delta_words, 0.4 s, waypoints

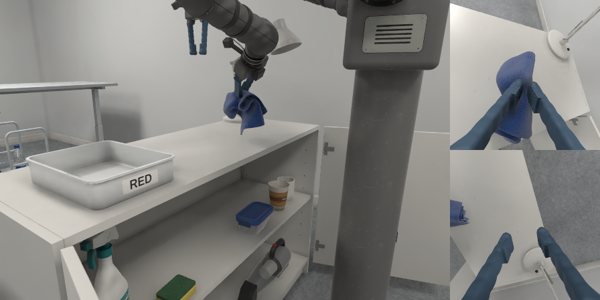R -107 -61 1276, 0 100 0, -73 0 69, 40. L 55 79 1049, -15 63 76, 74 -44 51, 7. Camera 1035, 0 26 97, 100 0 0

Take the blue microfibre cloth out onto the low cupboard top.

R right 0 tipaway 0 L left 45 down 40 away 17 tipaway 11 ccw 19 tipright 12 close 2
